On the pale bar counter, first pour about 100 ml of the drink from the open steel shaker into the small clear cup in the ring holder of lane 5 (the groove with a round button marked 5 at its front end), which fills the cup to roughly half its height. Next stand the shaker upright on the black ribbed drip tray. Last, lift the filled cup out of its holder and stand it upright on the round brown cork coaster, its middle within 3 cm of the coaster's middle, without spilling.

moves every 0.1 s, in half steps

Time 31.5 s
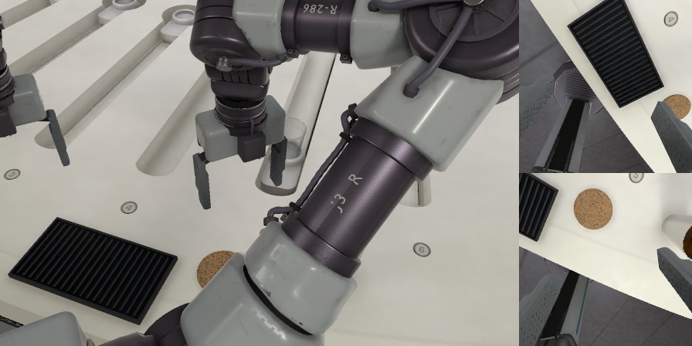C545 R497633372500600500590500543104e544547334 L415632379500600500590500543104e397545313

R499498497 L499498497
R512504495504498502500
R531514494511498506500e541526479
R553524490519496508500e567538454
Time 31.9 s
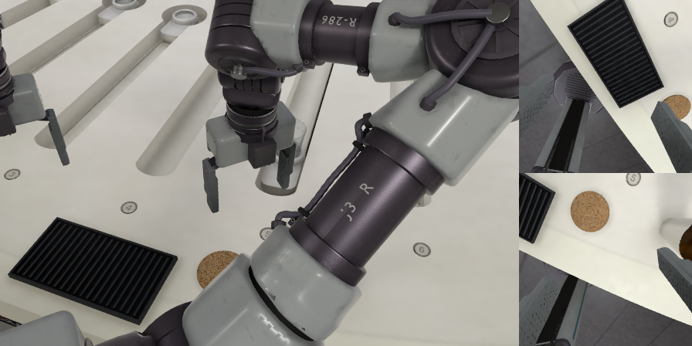C545 R501636372497600505590500544104e548549332 L415632379500600500590500543104e398546313

R571532486524492510500e584554431 L501498494
R576536486526492511500e590570421
R573536487523492512500e573566414
R567532488522492510500e555546405
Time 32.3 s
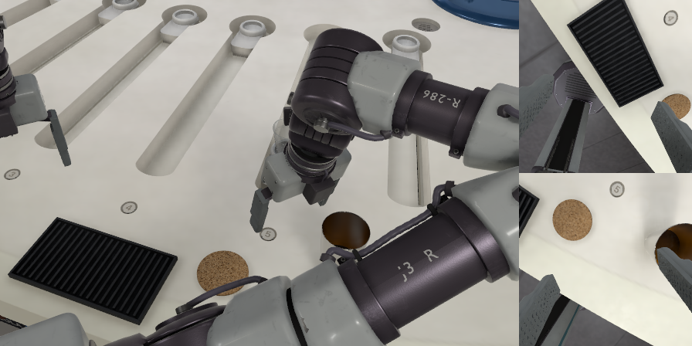C545 R517643370487597521587501549104e567562315 L416631379500600500590500543104e397545313

R567532488522494510500e545542395
R568532486521494511500e536544390
R576536486522492514500
R583540485526492516500
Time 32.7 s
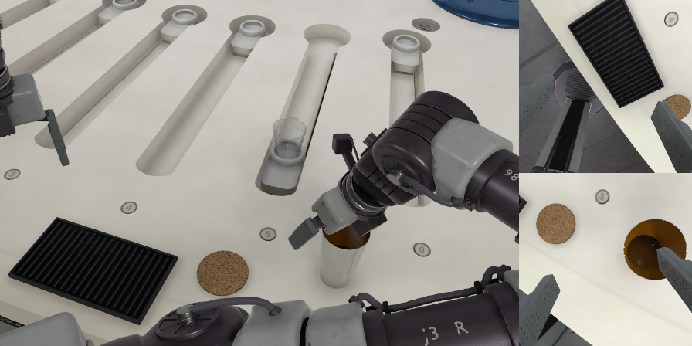C545 R532651369476591535584501554104e575571292 L415632379500600500590500543104e397546314

R585544484529492518500
R583546485529492518500
R576546486529492518500
R565544489528490519500
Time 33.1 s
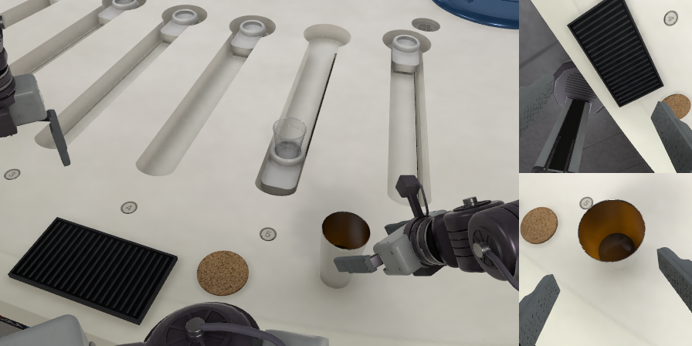C545 R549661366462577551580500559104e576585270 L416631379500600500590500543104e397546314

R552544491528490519500
R540544494528490519500
R522542496529490522500
R507538499528490524500
